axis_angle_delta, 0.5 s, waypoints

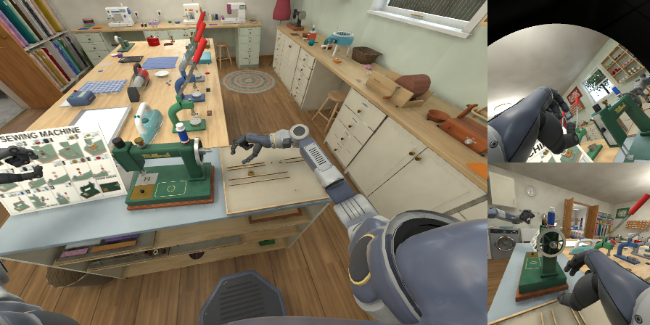R 539 -84 147, -17 69 -71, 63 63 46, 40, tips 15 19 125, 24 74 125, 6 74 125, -10 40 66, -21 39 59. L 516 485 273, 46 -79 -41, -23 34 -91, 12, tips 17 -28 106, 17 -66 108, 6 -43 74, -10 -40 66, -21 -39 59. Base. Head -11 50. Camera 110 -14 624, 63 -13 -77, -20 -98 0

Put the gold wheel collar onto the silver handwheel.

right position: -0.1 -3.0 -3.7; rotation: -0.77 -0.41 0.48 32.4; thumb: 0.0 0.0 0.0; index: 0.0 -0.1 0.1; middle: 0.0 0.0 0.0; ring: 0.0 0.0 0.0; little: 0.0 0.0 0.0
left position: 0.0 0.0 0.0; thumb: 0.0 0.0 0.0; index: 0.0 0.0 0.0; middle: 0.0 -0.1 -0.1; ring: 0.0 0.0 0.0; little: 0.0 0.0 -0.1
base: 0.0 0.0 0.0
